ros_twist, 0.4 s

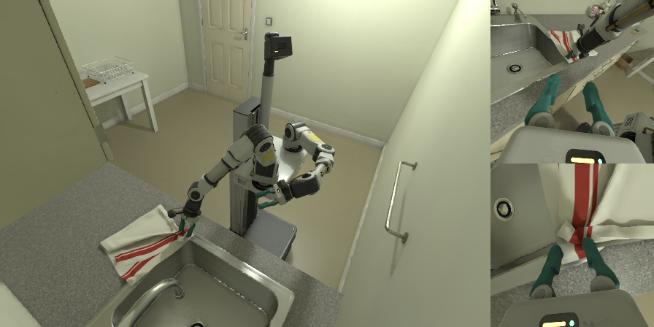R -88 -599 941, -8 -43 -90, -98 17 0, 31. L 156 -418 1112, -72 -60 -35, -65 76 4, 36. Camera 415 -995 1837, -38 66 -65, 85 52 3

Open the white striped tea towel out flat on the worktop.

right_twist: {linear: {x: 0.011, y: 0.031, z: 0.045}, angular: {x: 0.05, y: -0.01, z: -0.03}}
right_gripper: {position: 0.031}
left_twist: {linear: {x: 0.000, y: 0.000, z: 0.000}, angular: {x: 0.00, y: 0.00, z: 0.00}}
left_gripper: {position: 0.036}
